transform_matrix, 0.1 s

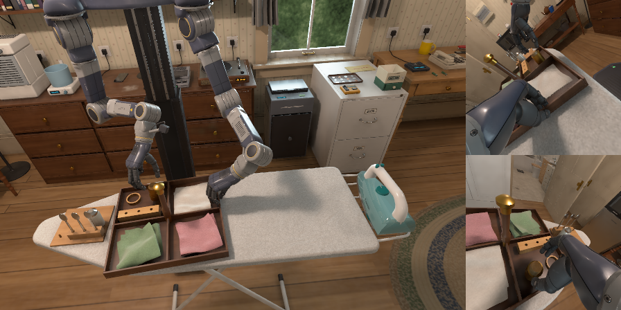R 402 -4 969, 17 20 -97, 76 -65 0, 54, tips 15 12 124, 24 81 125, 6 81 125, -10 41 66, -22 39 59. L 446 233 906, 0 -14 -99, 1 99 -14, 1, tips 15 -40 124, 21 -55 126, 4 -55 125, -14 -54 122, -28 -51 108. Base. Camera 1123 263 1649, -77 3 -64, 8 100 -5
right matrix: 0.629 0.759 0.169 0.402 0.733 -0.651 0.197 -0.004 0.260 0.000 -0.966 0.969; gripper: 0.054; thumb: 0.015 0.012 0.124; index: 0.024 0.081 0.125; middle: 0.006 0.081 0.125; ring: -0.010 0.041 0.066; little: -0.022 0.039 0.059
left matrix: -1.000 0.009 0.001 0.446 0.009 0.991 -0.137 0.233 -0.002 -0.137 -0.991 0.906; gripper: 0.001; thumb: 0.015 -0.040 0.124; index: 0.021 -0.055 0.126; middle: 0.004 -0.055 0.125; ring: -0.014 -0.054 0.122; little: -0.028 -0.051 0.108
base: 0.000 0.000 0.000

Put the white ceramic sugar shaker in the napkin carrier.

right matrix: 0.678 0.714 0.174 0.408 0.691 -0.700 0.178 -0.015 0.249 0.000 -0.968 0.984; gripper: 0.055; middle: 0.006 0.082 0.125; little: -0.021 0.039 0.059
left matrix: -1.000 0.009 0.002 0.446 0.009 0.991 -0.137 0.233 -0.003 -0.137 -0.991 0.906; gripper: 0.000; thumb: 0.017 -0.059 0.116; index: 0.020 -0.039 0.119; middle: 0.004 -0.052 0.123; ring: -0.013 -0.052 0.121; little: -0.027 -0.051 0.108
